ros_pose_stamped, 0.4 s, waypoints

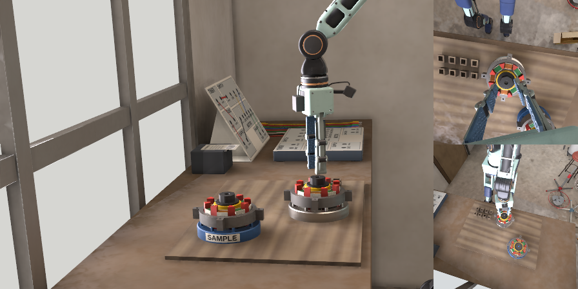R 426 177 136, 0 0 -100, -41 91 0, 46. Base. Camera 272 1652 495, 26 -95 -20, -97 -25 -6
pose: {position: {x: 0.4259, y: 0.1767, z: 0.1356}, orientation: {x: -0.209, y: 0.978, z: -0.002, w: 0.001}}
gripper: {position: 0.0464}
base: {forward: 0.0000, left: 0.0000, turn_left: 0.000}

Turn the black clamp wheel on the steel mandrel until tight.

pose: {position: {x: 0.4261, y: 0.1765, z: 0.2255}, orientation: {x: -0.212, y: 0.977, z: 0.002, w: 0.001}}
base: {forward: 0.0000, left: 0.0001, turn_left: 0.000}
